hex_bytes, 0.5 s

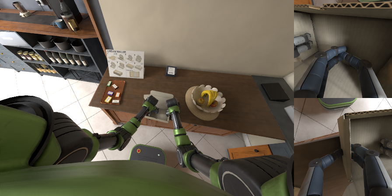R 213 891 344, -18 98 6, -95 -19 25, 2, tips 0 -6 139, 12 13 144, -12 13 144. L 88 901 385, 48 87 -1, -85 47 22, 0, tips 0 -3 140, 12 -1 144, -12 1 144. Base. Camera 924, 0 86 51, 100 0 0

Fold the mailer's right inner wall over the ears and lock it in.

7FE8057FF7FF80A804FFF80080080080080080080080080099D579737BDA76A8F1FFF800800800800800800800800800800800800
